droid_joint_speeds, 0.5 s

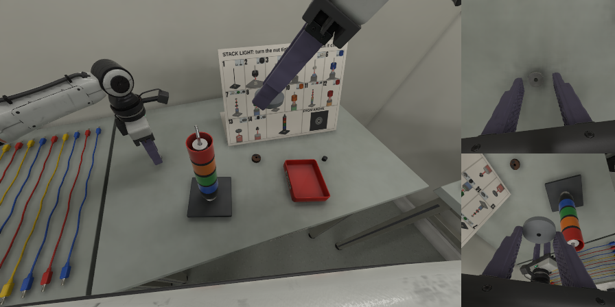R joints 94 40 -53 114 -77 100 17, 402 -91 315, 20 38 -90, -88 48 1, 48. L joints 78 38 -82 88 81 -90 -16, 512 205 32, 0 0 -100, -91 -42 0, 45. Torso joints 321. Base. Head -5 52. Camera 145 -7 482, 61 -5 -79, -9 -100 0

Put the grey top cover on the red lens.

[0.09, -0.45, -0.09, -0.12, -0.03, -0.08, 0.06, 0.65, 0.00, 0.00, 0.00, 0.00, 0.00, 0.00, 0.00, 0.65, 0.000, 0.000, 0.000, 0.000, 0.00, 0.00]
